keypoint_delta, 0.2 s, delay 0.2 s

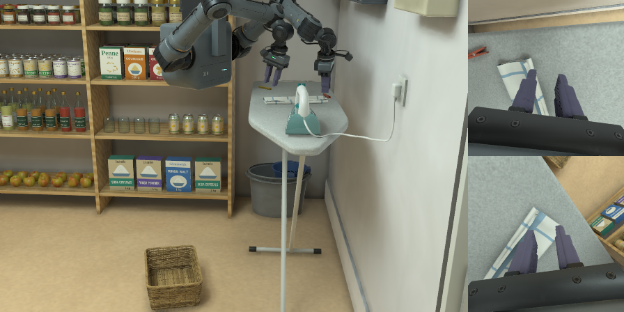R 155 408 2183, -19 96 19, -81 -26 53, 30. L 376 426 2151, 9 97 25, -31 26 -92, 30. Base. Camera 1383, 0 32 95, 100 -1 0

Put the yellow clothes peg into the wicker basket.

R488504569512500490495507450 L505484526490500481517508469 B500500500
